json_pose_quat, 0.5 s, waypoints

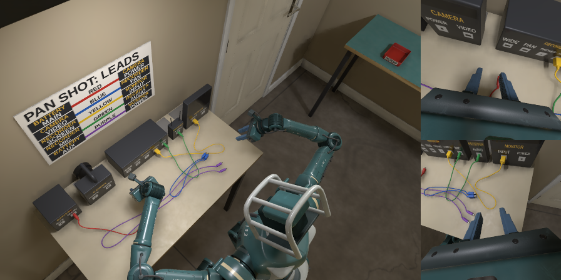R 434 -305 159, 56 26 -79, 43 -90 0, 38. L 600 198 81, 62 0 -79, 1 -100 0, 38. Base. Camera 89 465 1316, 30 -46 -83, -74 -67 10
{"right": {"position": [0.434, -0.305, 0.159], "rotation": [0.071, -0.922, -0.210, -0.317], "gripper": 0.038}, "left": {"position": [0.600, 0.198, 0.081], "rotation": [0.001, -0.945, -0.002, -0.326], "gripper": 0.038}, "base": [0.000, 0.000, 0.000]}

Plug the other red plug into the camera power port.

{"right": {"position": [0.434, -0.304, 0.159]}, "left": {"position": [0.597, 0.163, 0.053], "rotation": [0.000, -0.945, -0.002, -0.326]}}
